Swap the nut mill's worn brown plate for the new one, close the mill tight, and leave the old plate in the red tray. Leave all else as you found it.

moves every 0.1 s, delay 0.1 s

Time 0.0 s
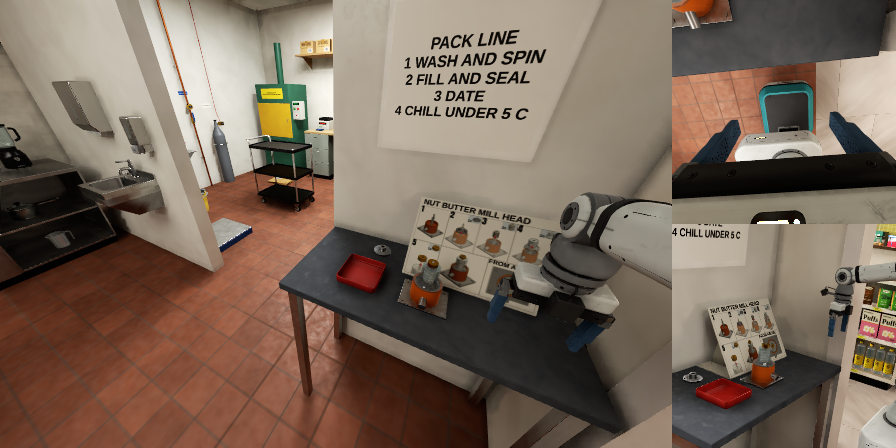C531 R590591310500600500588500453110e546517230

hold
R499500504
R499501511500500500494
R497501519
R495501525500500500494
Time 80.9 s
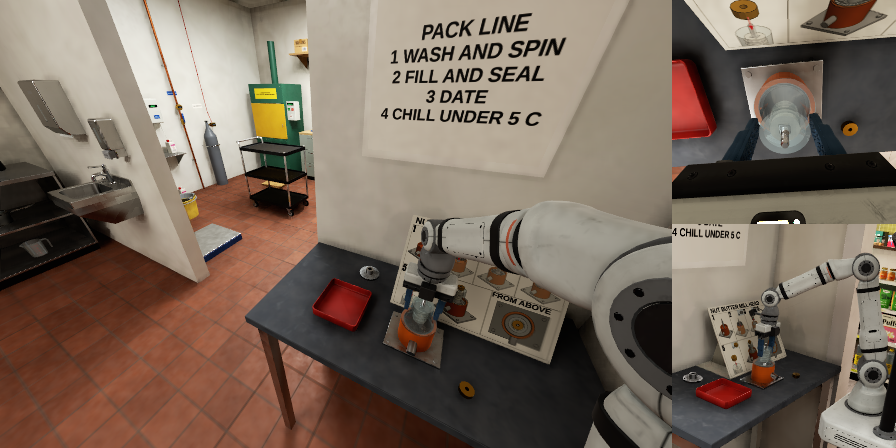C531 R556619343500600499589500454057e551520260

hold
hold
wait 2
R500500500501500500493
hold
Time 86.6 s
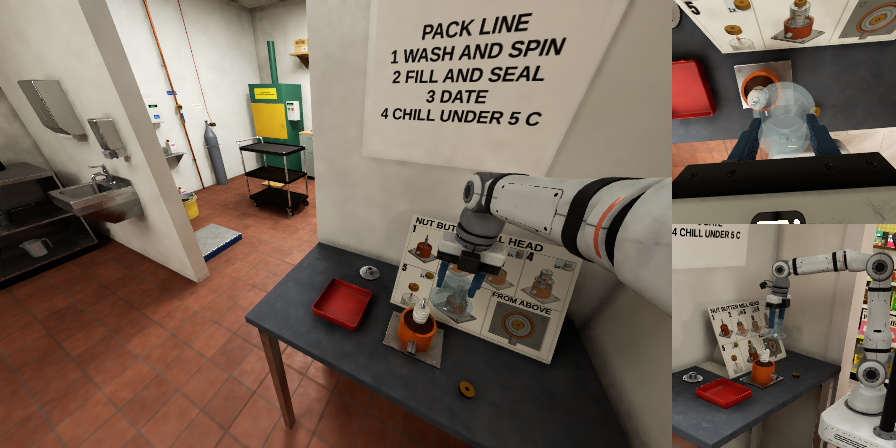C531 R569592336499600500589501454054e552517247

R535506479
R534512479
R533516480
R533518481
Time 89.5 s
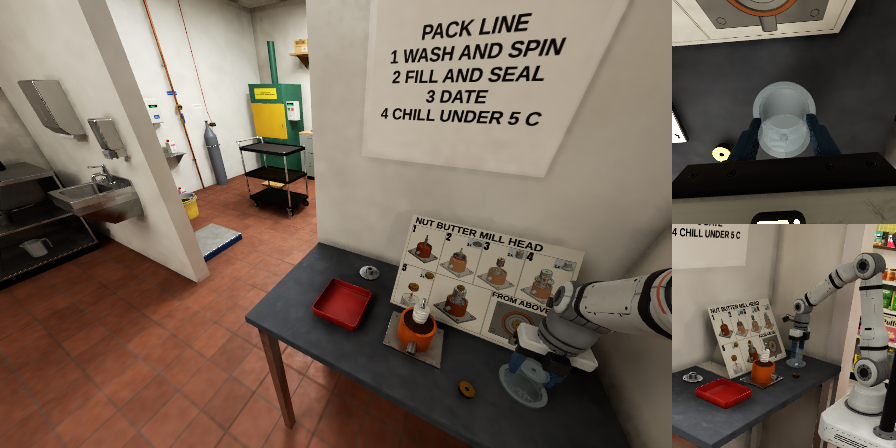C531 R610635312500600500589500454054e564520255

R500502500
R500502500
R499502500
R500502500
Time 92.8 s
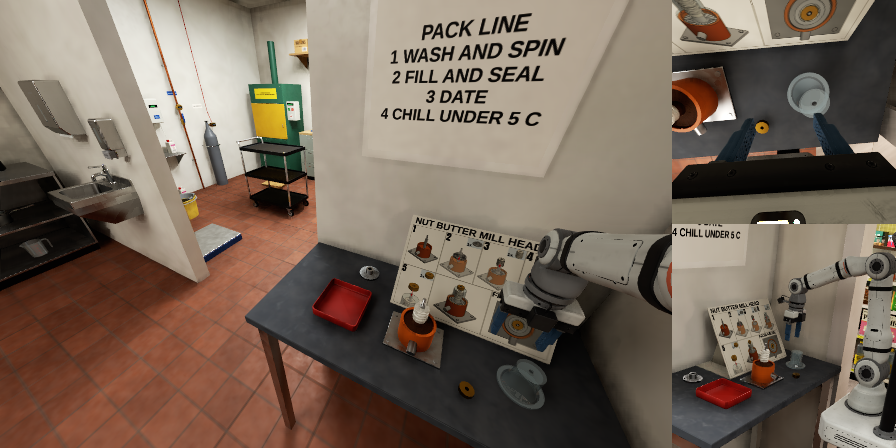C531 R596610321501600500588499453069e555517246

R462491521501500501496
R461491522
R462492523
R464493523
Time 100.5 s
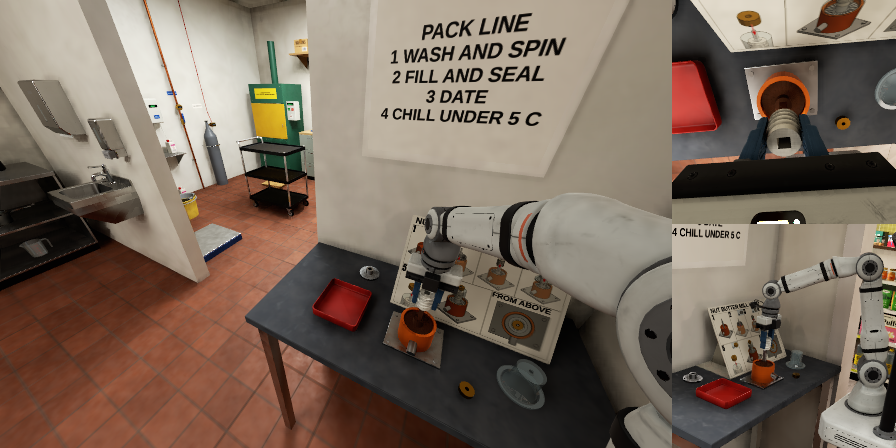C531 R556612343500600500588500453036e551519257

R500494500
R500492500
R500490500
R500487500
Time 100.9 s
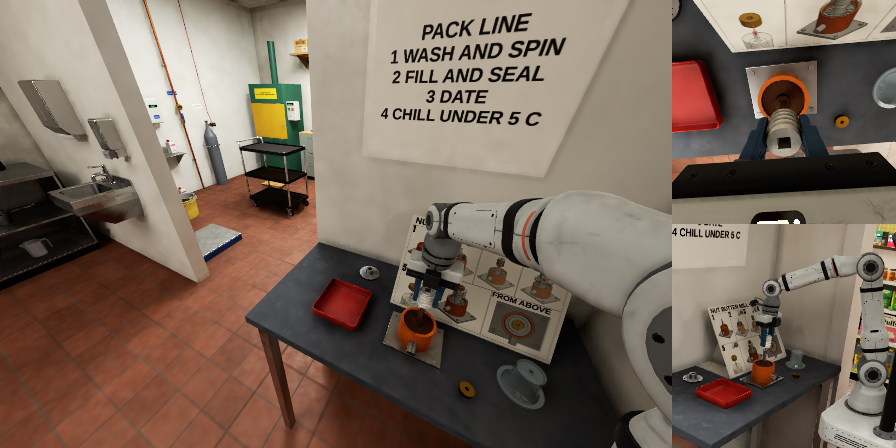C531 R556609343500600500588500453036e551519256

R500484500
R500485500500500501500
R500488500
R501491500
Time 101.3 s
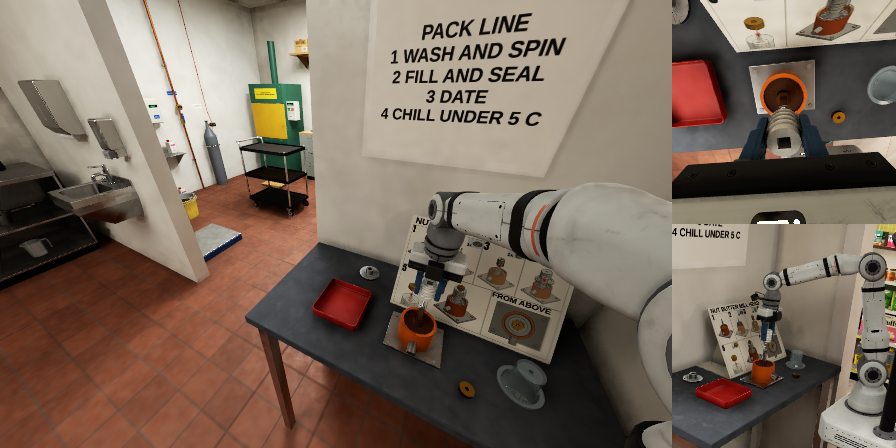C531 R556603343499600500588501453036e551519254

R500494500
R500497500
hold
hold
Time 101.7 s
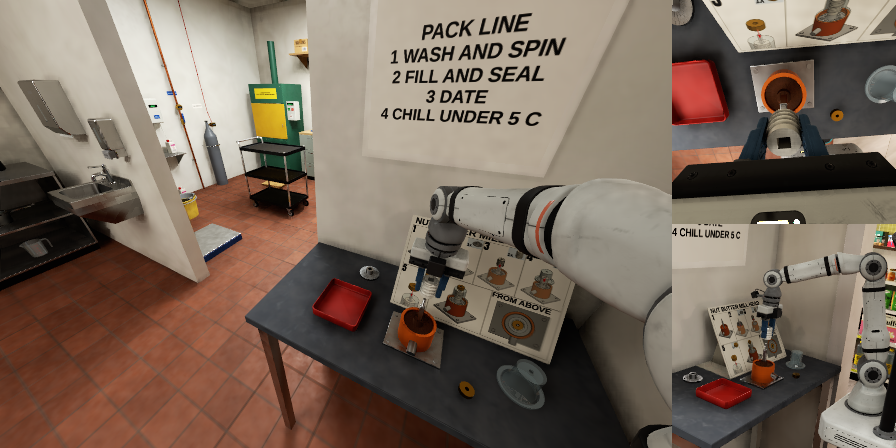C531 R557601343499600500588501453036e551518254

R506500497
R512500494
R519500491
R525501489500500499500
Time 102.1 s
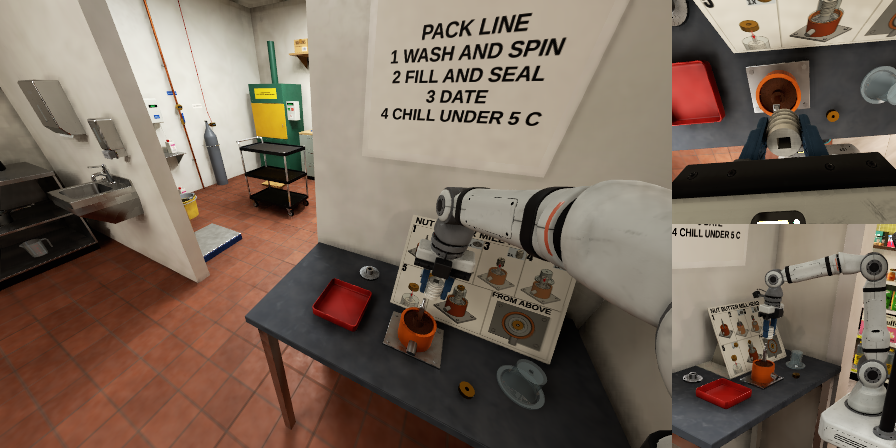C531 R559601342499600500588501453036e551518253

R529504487
R531509485
R531517486
R530524487
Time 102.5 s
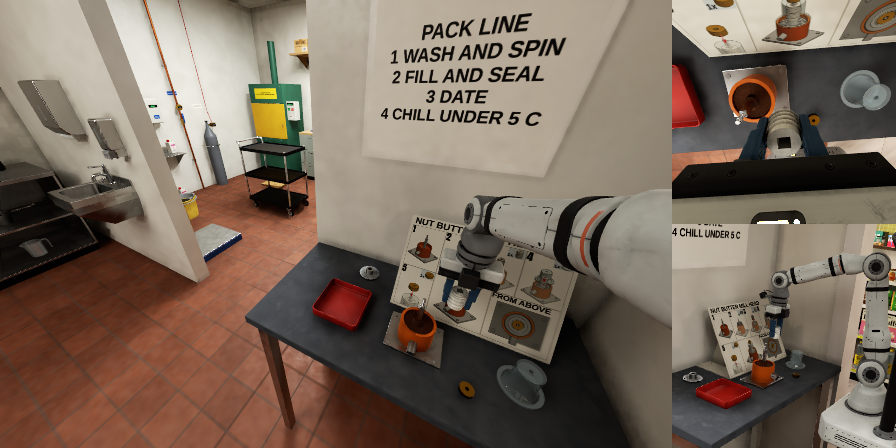C531 R573604336500600500588501453036e553518250

R527527487
R523528488
R516531492
R509535496
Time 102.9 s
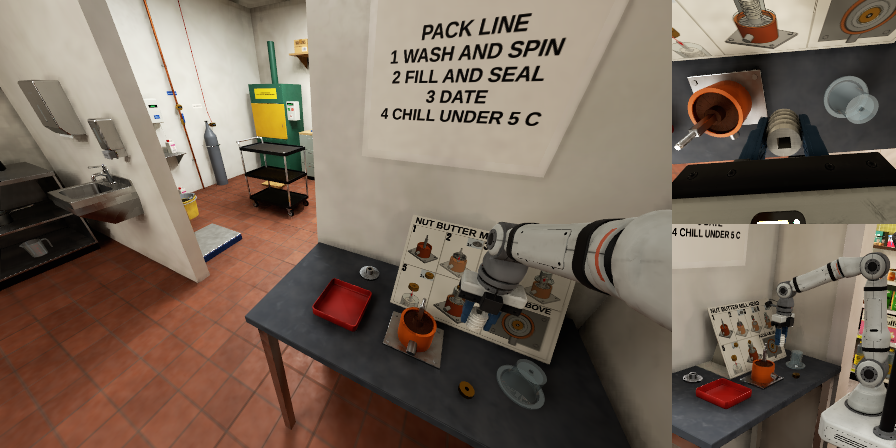C531 R584616331500600500588500453036e555518251

R505538497
R504539497
R503536498
R502530500
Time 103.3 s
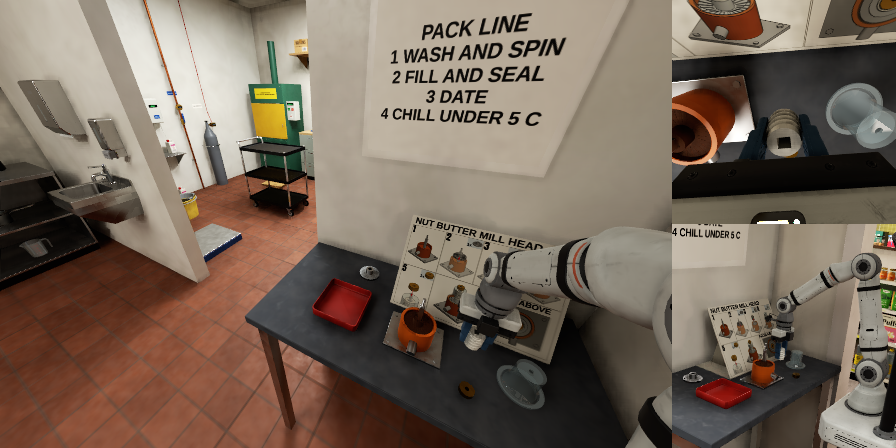C531 R586633330500600500588500453036e558520258

R501521500
R500514500
R500507499
R500502500
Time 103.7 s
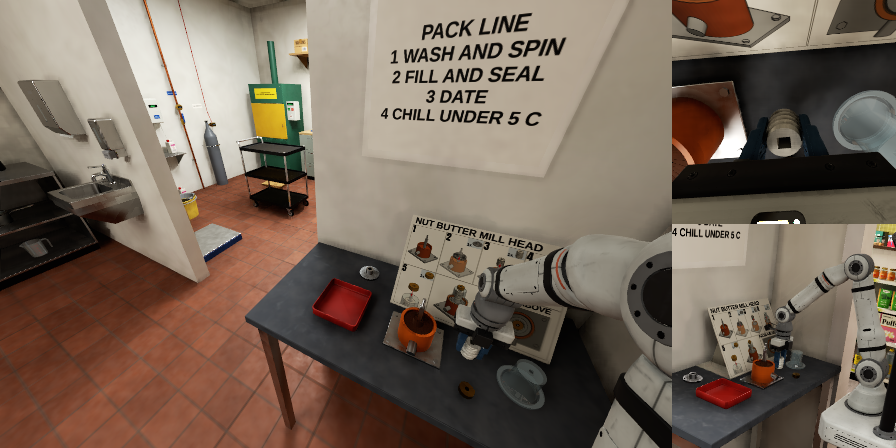C531 R586642330500600500588500453036e561522264

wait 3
R500501500
R500503500
R499504499
R499504499
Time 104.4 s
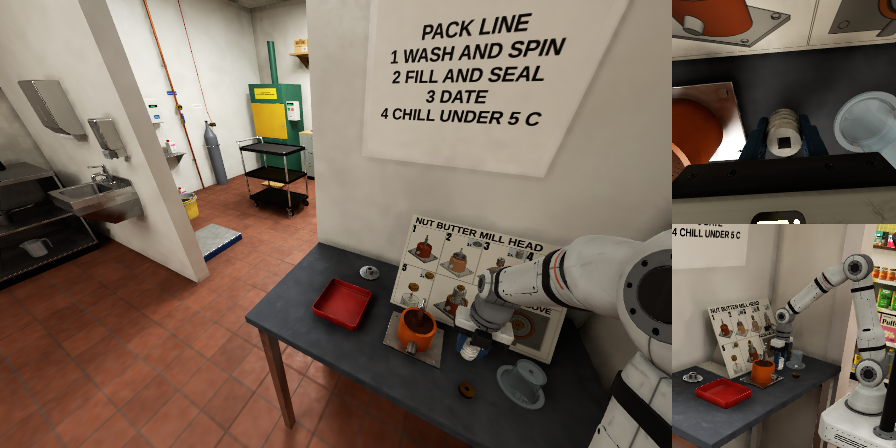C531 R586642330500600500588500453036e561522265

R500503500
R500502502
hold
R500501500
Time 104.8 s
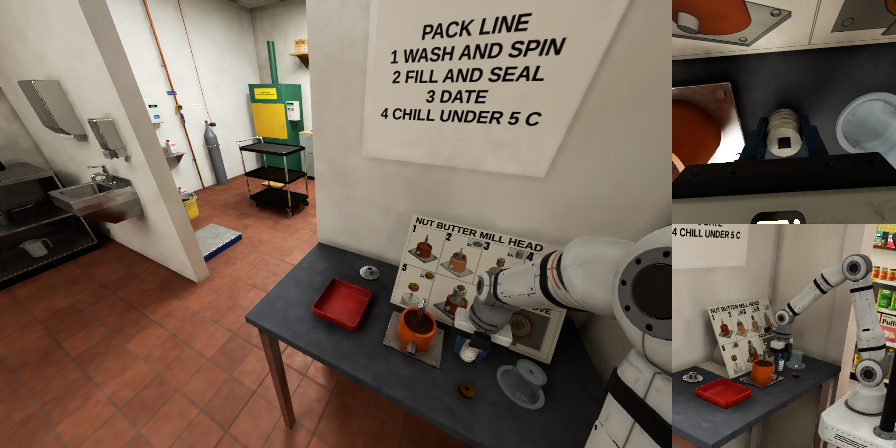C531 R586644330500600500588500453036e561522266

R500502500
R500503500
R500502500
R500501499
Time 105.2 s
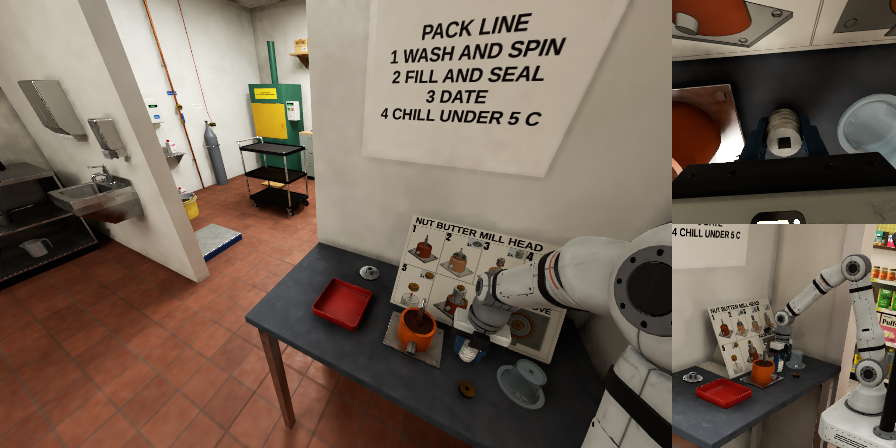C531 R586645330500600500588500453036e562523267

R500502499
R500502500
R500502501
R500502501
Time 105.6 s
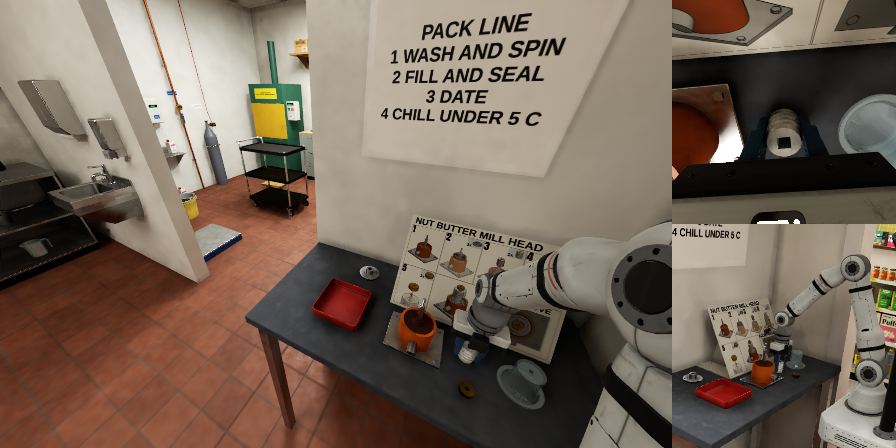C531 R586646330500600500588500453036e562523268

R500502500
R500500500
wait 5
R500500500500500500516
hold
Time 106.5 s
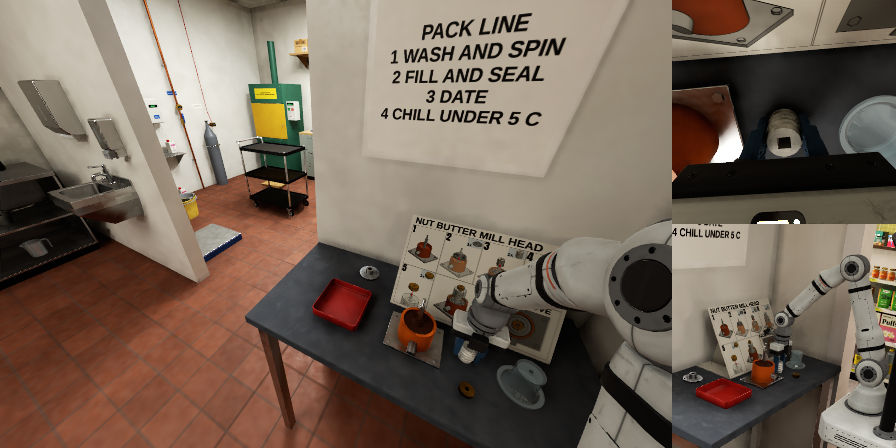C531 R586646330500600500588500453036e562523268

hold
hold
hold
hold
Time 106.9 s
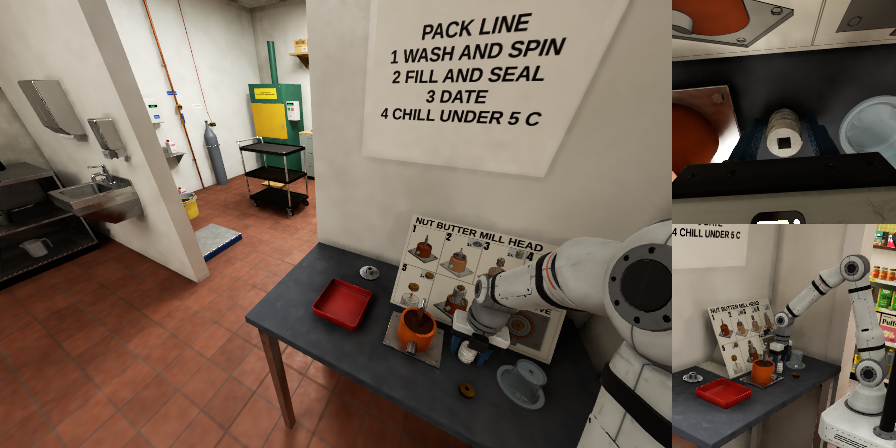C531 R586646330500600500588500453052e562523268

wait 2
R499494500
R499488500
R500482500
R500477500
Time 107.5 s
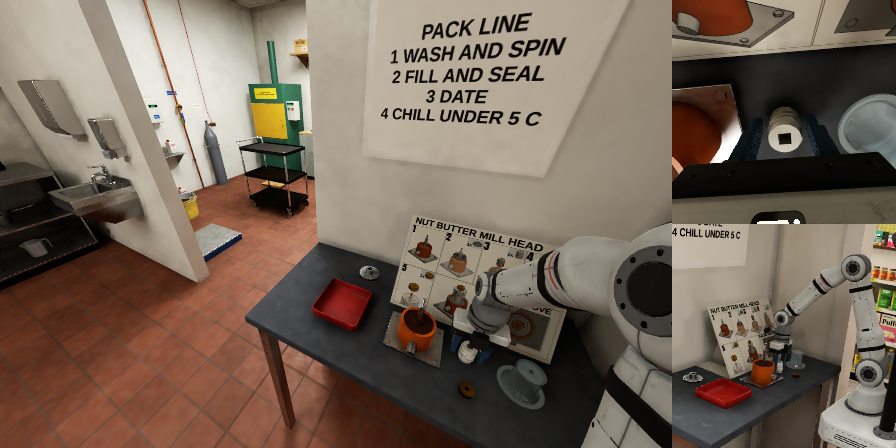C531 R586644330500600500588500453052e561522266

R499469501
R496463502
R494460503
R491461504
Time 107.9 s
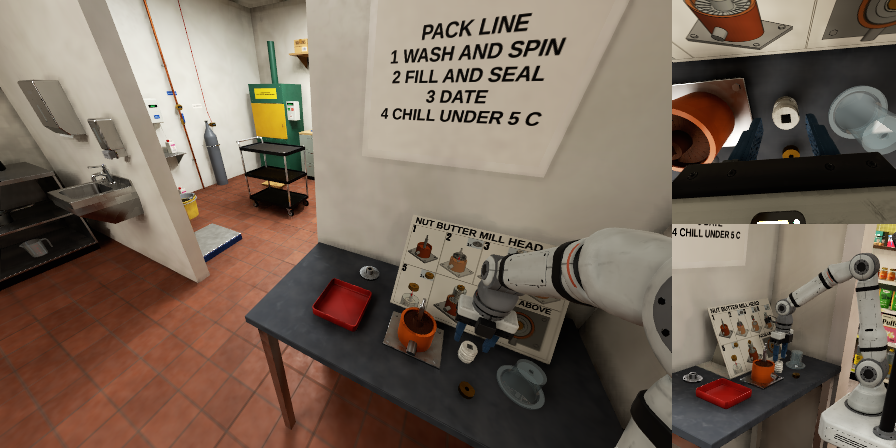C531 R585631331500600500588500453052e558520259

R490462504
R488464505
R482470508
R476477511
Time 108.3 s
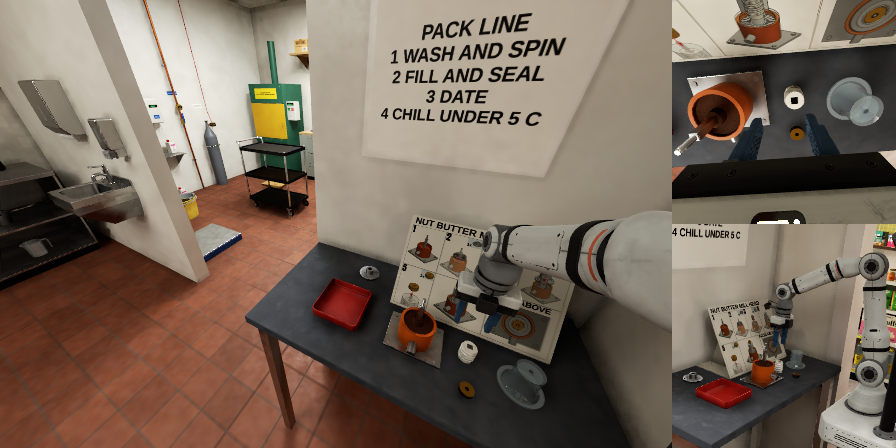C531 R581614332500600500588500453052e555518252

R473481512
R471483512500500501497
R469489514
R468496516
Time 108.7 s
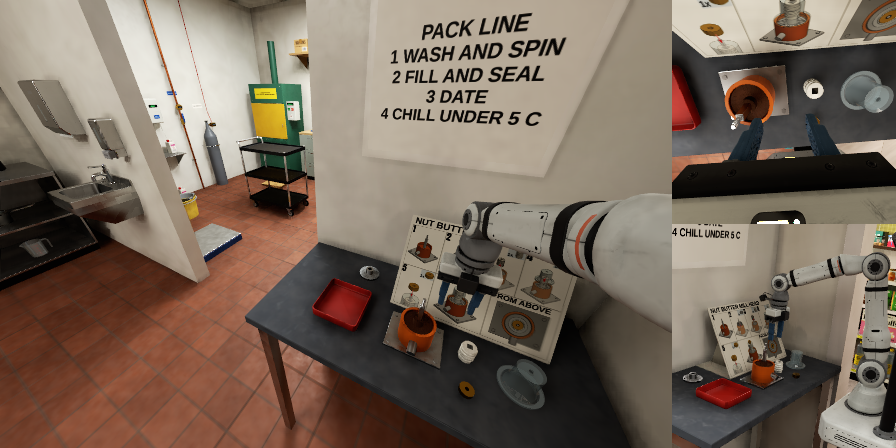C531 R570605337500600500588500453052e552518251

R471505515
R477513512500500500497
R486525506
R494533501
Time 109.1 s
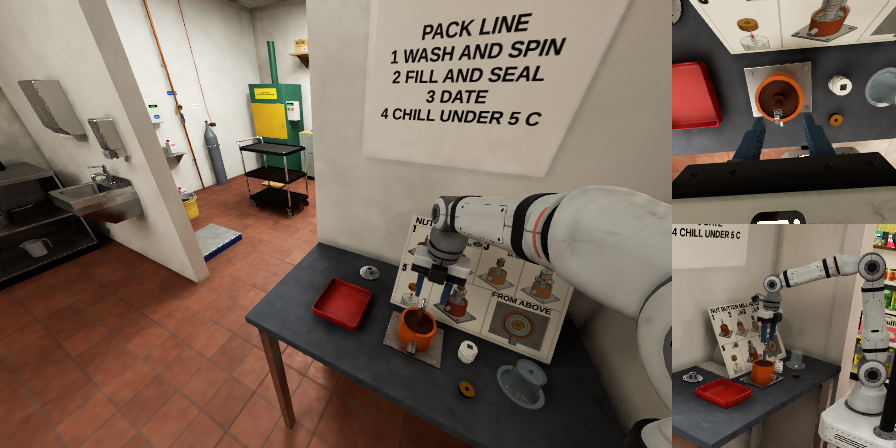C531 R558607343500600500588500453046e551519256

R499533498
R499529498
R500522499
R501515499500500500497
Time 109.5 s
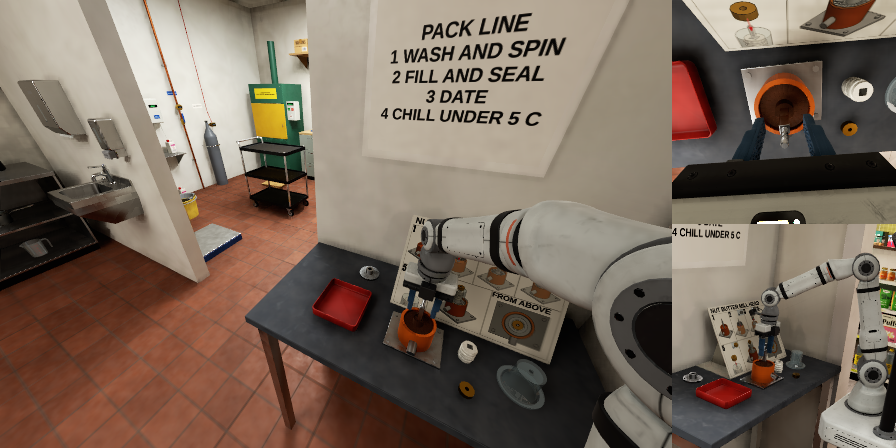C531 R556620343500600500588500453046e551520261

R501507500500500500497
R500502500500500500497
R500500500
hold
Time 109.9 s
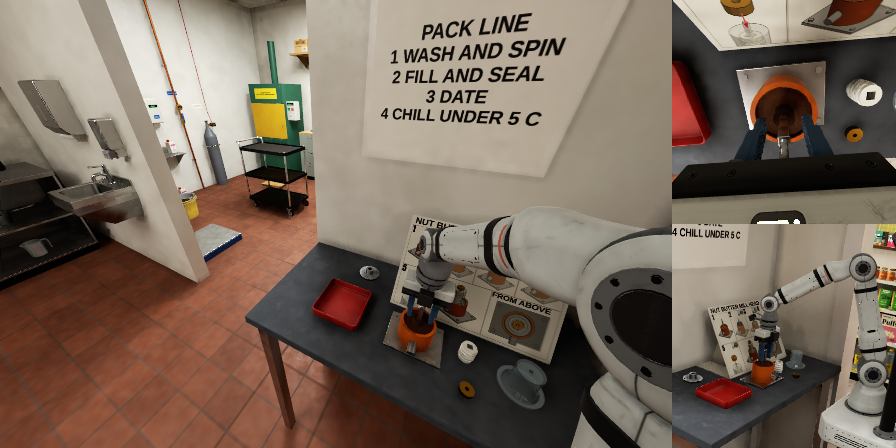C531 R556625343500600500588500453043e551520263

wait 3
R500500500
R500501500
R500502500
R500503500500500500497
R500504500
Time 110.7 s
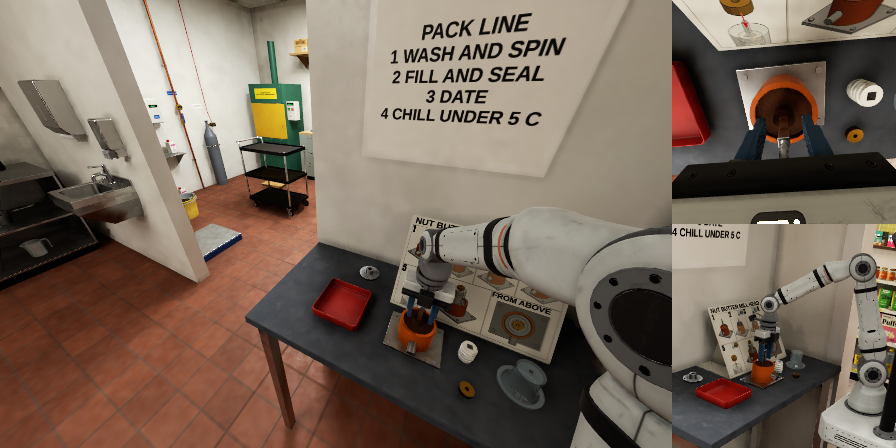C531 R556625343500600500588500453043e551520263

R500505500500500500495
R500504501
R500504501
R501504500
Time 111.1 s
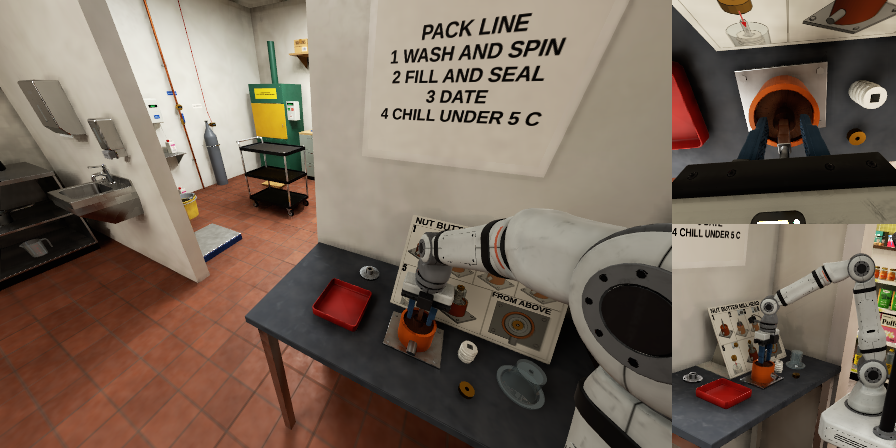C531 R556627344500600500588500453038e551521264

R501504500500500500497
hold
R500502501
R500500500
hold
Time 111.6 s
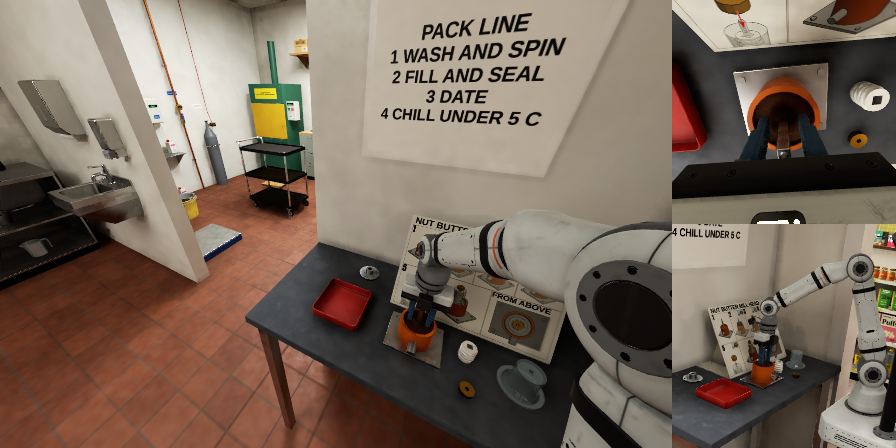C531 R556629344500600500588500453035e551521265

hold
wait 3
R500500500500500500465
hold
hold
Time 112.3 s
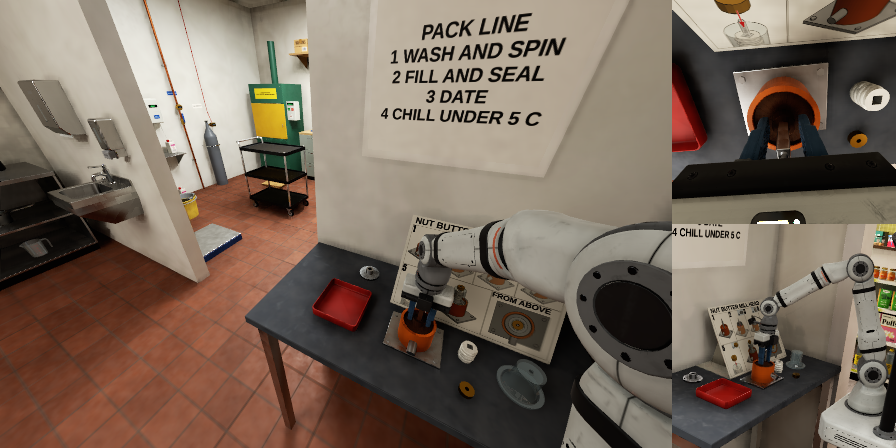C531 R556628344500600500588500453035e551521265

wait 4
R500499500
R500498500
R500497500
R500495500
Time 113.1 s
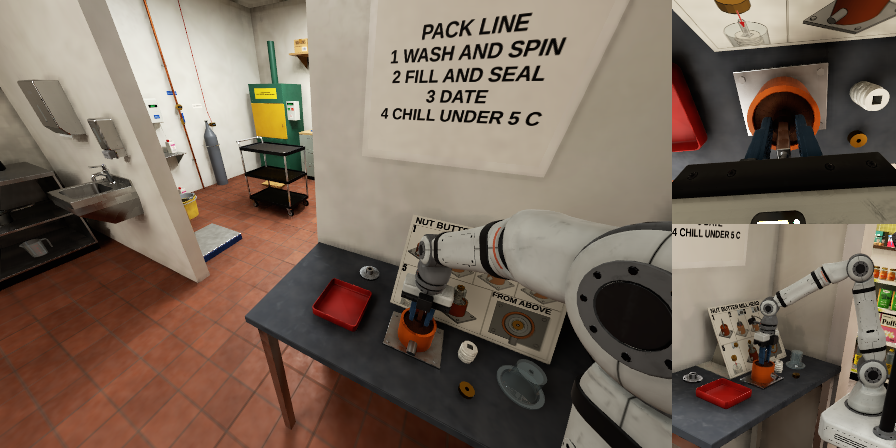C531 R556628343500600499588500453027e551521265

R500494501
R500494501
R500495500
R500495500
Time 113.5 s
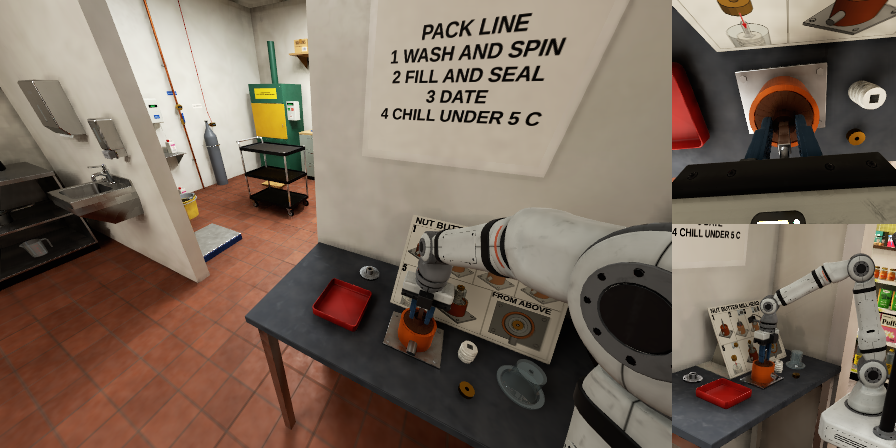C531 R556626344500600499588500453027e551521264

R500495501
R499495501
R500495500
R500495500
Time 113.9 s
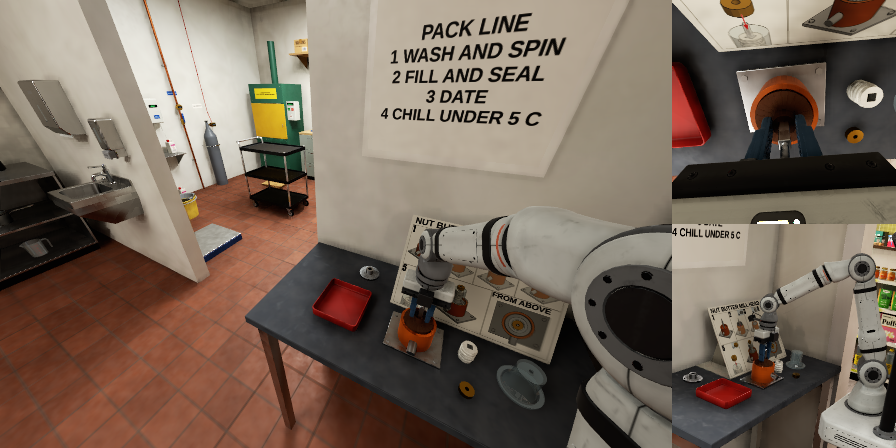C531 R556625344500600499588500453027e551521264

R500496500
R501496500
hold
R500497500
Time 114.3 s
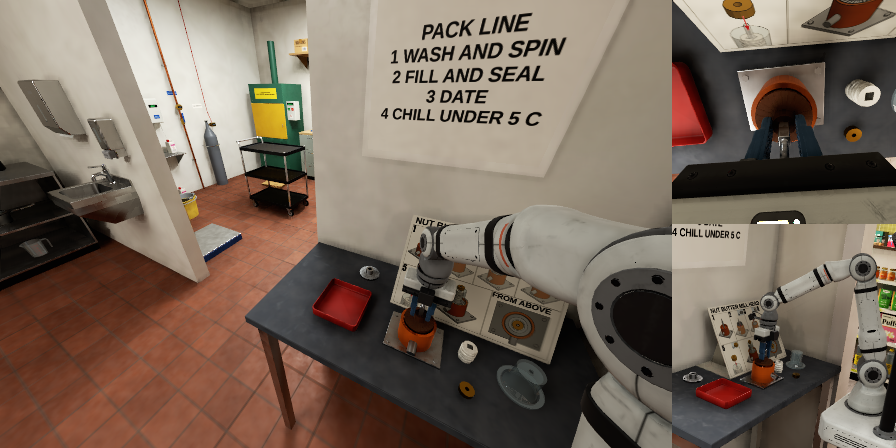C531 R556623344500600499588500453027e551520263

R500498500
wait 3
R500498500
R500497500
R500496500
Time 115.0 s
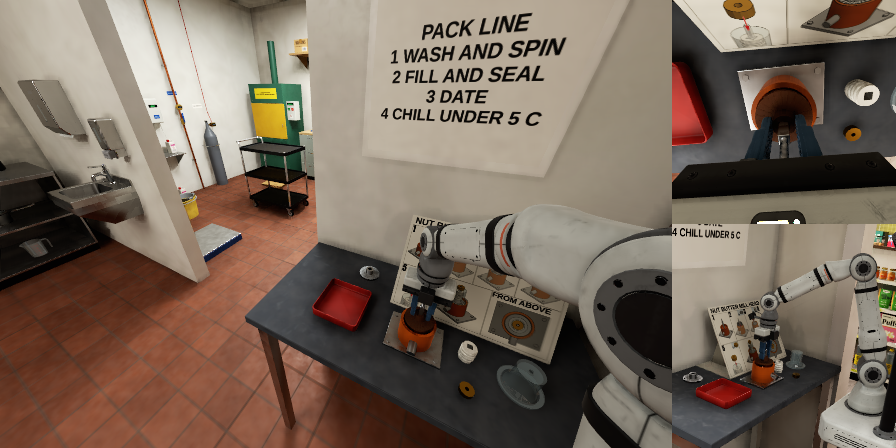C531 R556623344500600499588500453027e551520262

R500495500
R500494500
R500494500
R500494500
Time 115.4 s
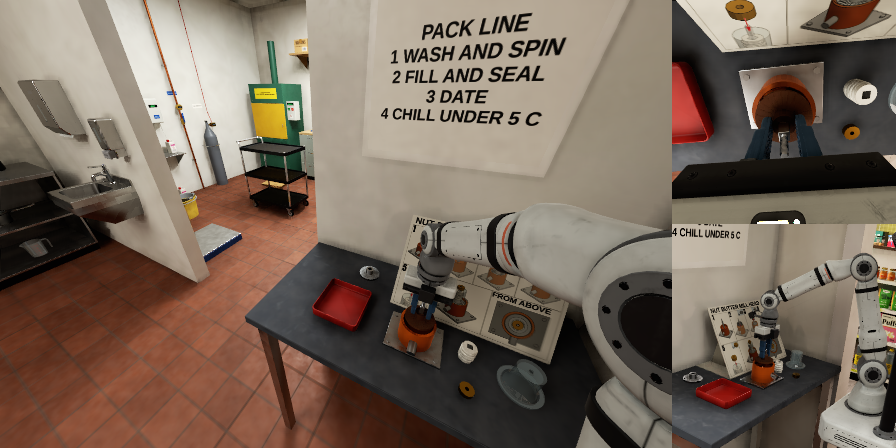C531 R556621344500600500588500453027e551520262

R500494501
R500494501
R501493501
R501493501
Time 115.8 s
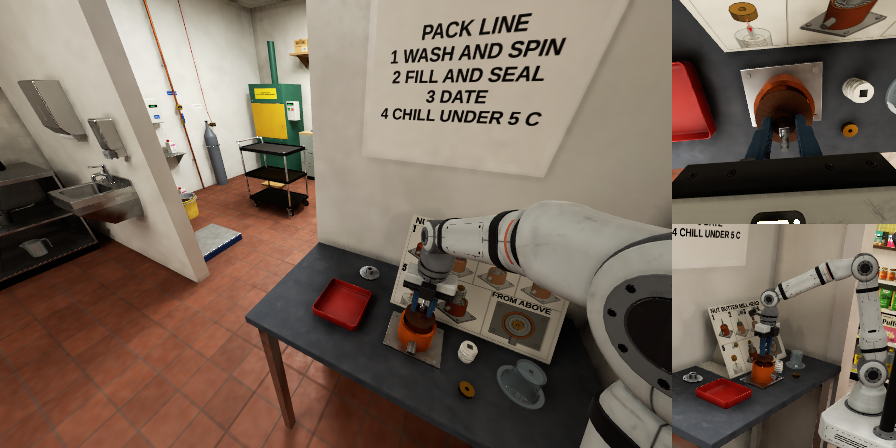C531 R556619344500600499588500453027e551520261

R500493501
R500493500
R501493500
R501493500
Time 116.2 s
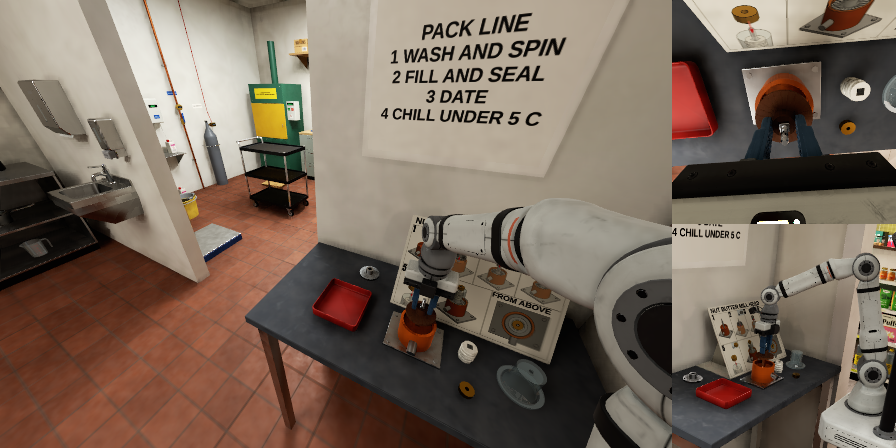C531 R556617344500600499588500453027e551520260

R500493500
R500493500
R500493500
R500493500
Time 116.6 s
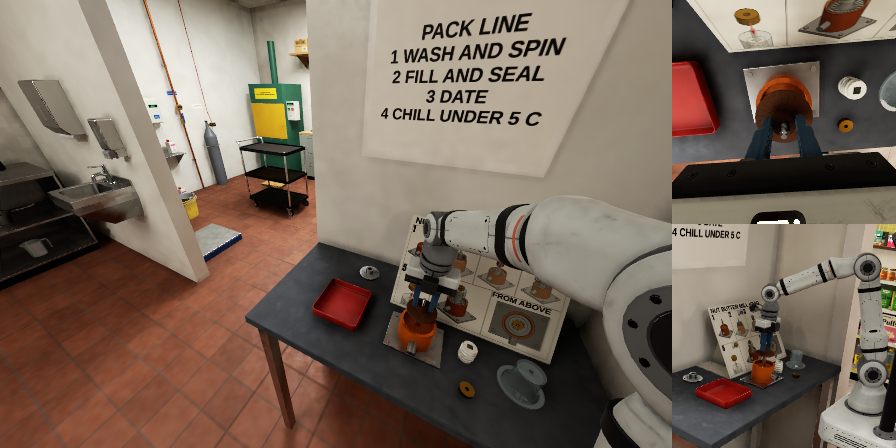C531 R556614344500600500588500453027e551519259

R500493500
R500494500
R500494499
R500494499
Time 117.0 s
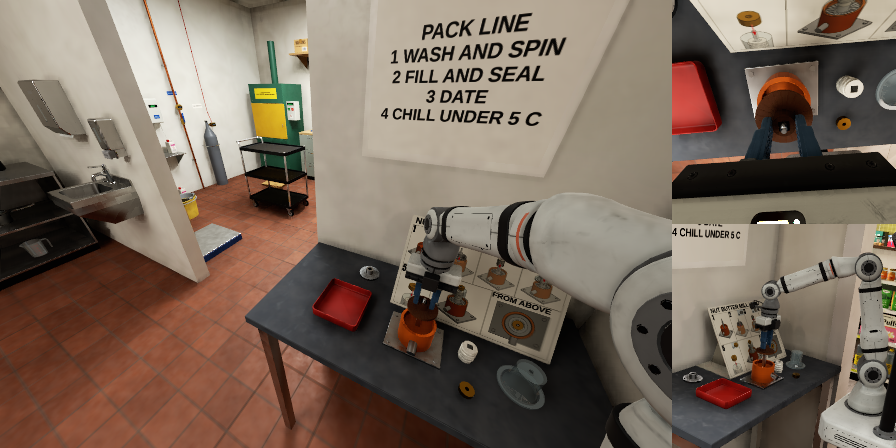C531 R556612344500600500588500453027e551519258

R500494499
R499494500
R500495500
R500496501
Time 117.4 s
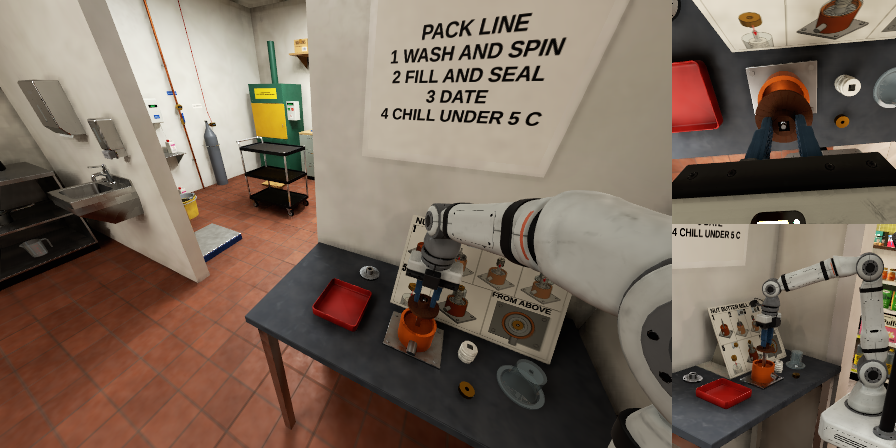C531 R556610343500600500588500453027e551519257

hold
hold
hold
R500496500
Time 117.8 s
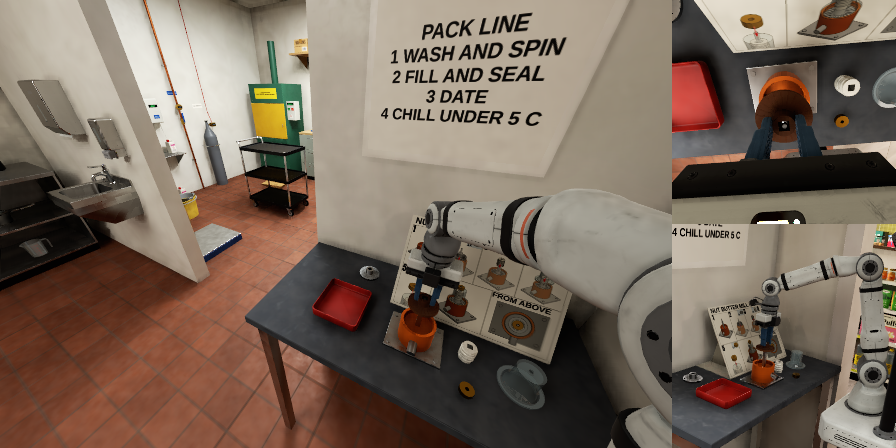C531 R556609344500600500588500453027e551519257

R500494500
R500491500
R500488500
R500485500
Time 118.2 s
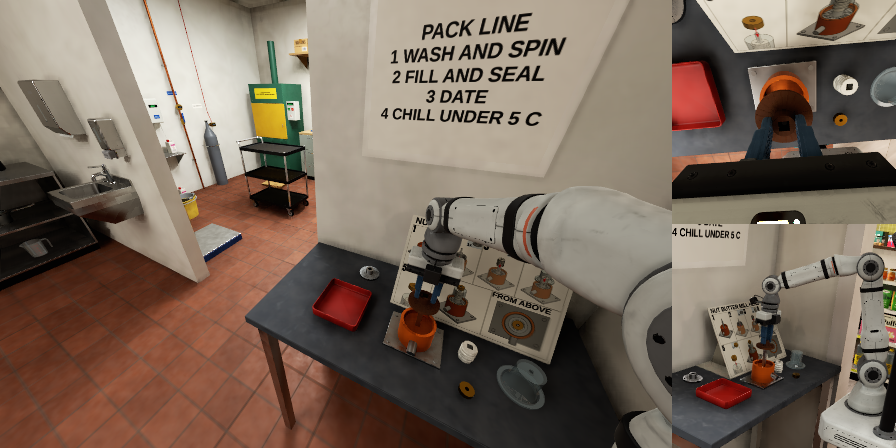C531 R556606344500600500588500453027e551519256

R501483499
R501484499
R501486499
R500490500
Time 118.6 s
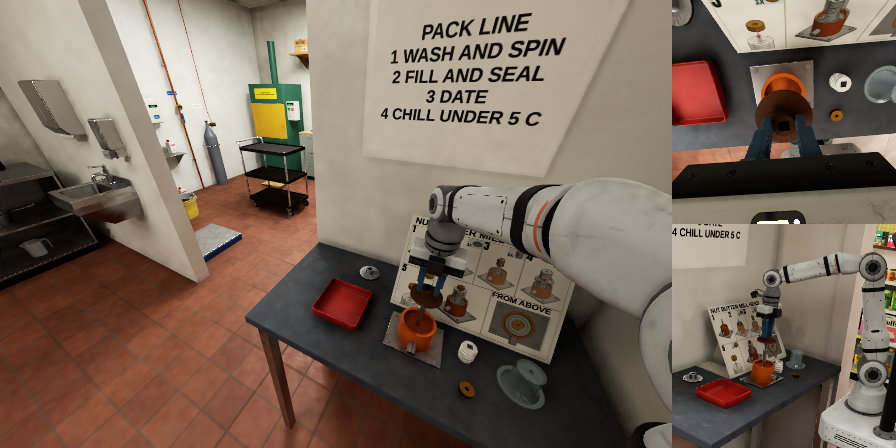C531 R557600344500600500588500453027e551519254

R500493501
R500496500
hold
hold
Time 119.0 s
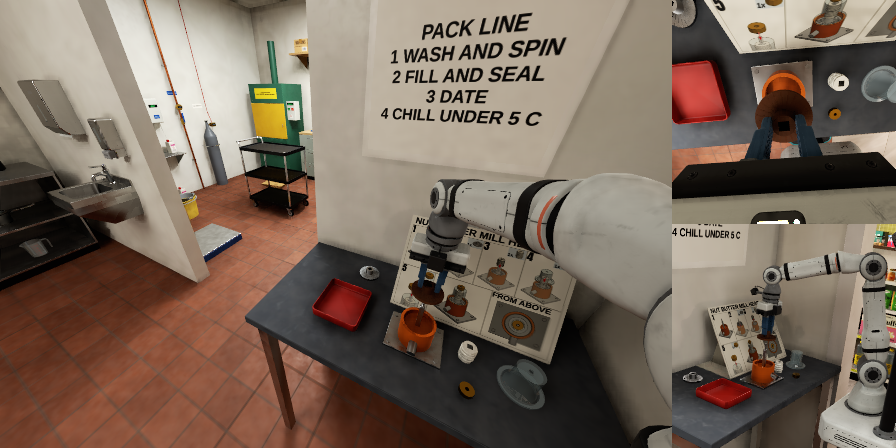C531 R557598344500600500588500453027e551518254

hold
R495499503
R489499506
R484498510
R479498512
